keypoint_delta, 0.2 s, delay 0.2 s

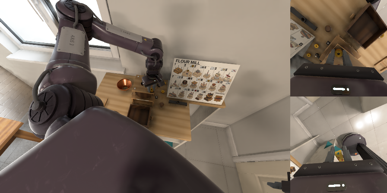R 459 504 -73, 0 100 0, -54 0 -84, 26. L 40 547 423, 0 100 0, -91 0 -42, 24. Base. Head 43 56. Camera 717, 0 83 56, 100 0 0

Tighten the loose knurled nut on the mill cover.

R500500500 L500500500490499495510499504 B500500500
